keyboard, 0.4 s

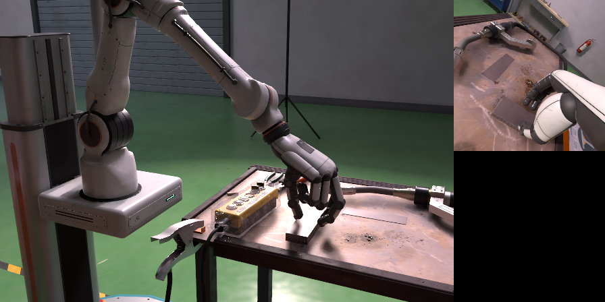R 189 446 991, 0 100 0, 90 0 -44, 37, tips 22 37 176, 34 96 178, 9 96 178, -14 57 94, -31 56 85. Camera 486, 0 28 96, 100 1 0

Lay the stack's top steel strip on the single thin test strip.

> a4 w3 z19 thumb -1 -13 0 index 0 10 0 middle 0 10 0
